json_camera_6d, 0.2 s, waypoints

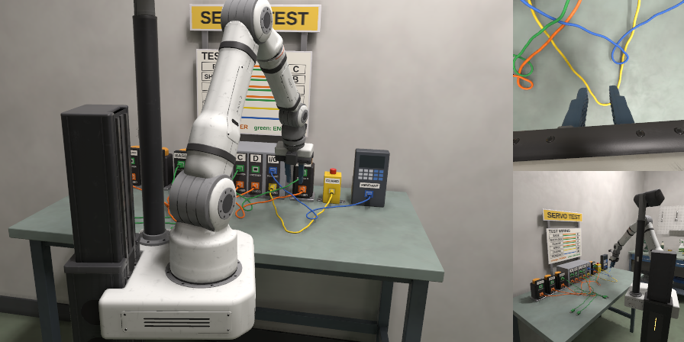R 122 25 1381, 7 85 52, 95 10 -28, 28. Base. Camera 557, 2 -96 -27
{"arm": {"position": [0.122, 0.025, 1.381], "rotation": [0.293, -0.517, 0.804, 0.954, 0.100, -0.283], "gripper": 0.028}, "base": [0.000, 0.000, 0.000]}

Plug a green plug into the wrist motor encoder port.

{"arm": {"position": [0.121, 0.025, 1.381], "rotation": [0.292, -0.517, 0.804, 0.954, 0.099, -0.283], "gripper": 0.028}, "base": [-0.045, 0.001, -0.049]}
